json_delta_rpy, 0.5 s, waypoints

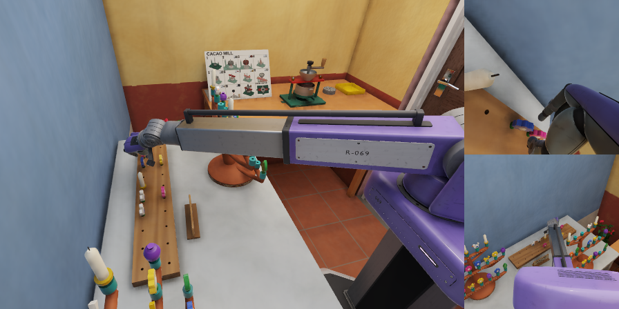R 774 -508 886, -11 -53 -84, 96 -26 4, 13, tips 15 25 122, 15 70 123, 6 36 87, -9 32 79, -18 32 70. Base. Camera 595 299 1468, -17 -78 -60, -98 19 4

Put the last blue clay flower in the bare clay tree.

{"arm": {"position": {"x": -1.6, "y": 2.3, "z": -28.0}, "grip": 0.03, "thumb": {"thumb_x": 0.1, "thumb_y": 8.6, "thumb_z": 0.1}, "index": {"index_x": 0.0, "index_y": -3.2, "index_z": 0.0}, "middle": {"middle_x": -0.2, "middle_y": -0.1, "middle_z": -1.0}, "ring": {"ring_x": 0.0, "ring_y": -0.2, "ring_z": -0.5}, "little": {"little_x": 0.5, "little_y": 0.3, "little_z": 0.5}}}
